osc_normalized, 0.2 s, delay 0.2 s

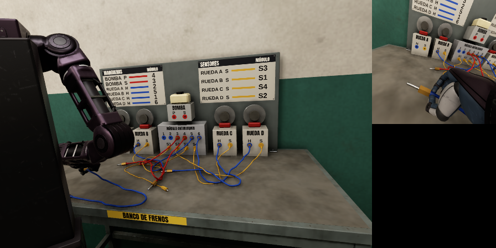R 245 -167 57, 46 11 -88, 46 -88 13, 1, tips 14 27 90, 16 43 91, 6 38 52, -8 36 47, -18 35 42. Base. Camera -688 -199 423, 88 -41 -22, -44 -90 -7

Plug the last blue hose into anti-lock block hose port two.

[0.031, -0.133, 0.013, -0.017, -0.017, -0.117, 1.00, 0.000, 0.000, 0.000, 0.000, 0.000, 0.000, 0.000, 0.000, 0.000, 0.000, 0.000, 0.000, 0.000, 0.000, 0.000, 0.000, 0.000, 0.000]
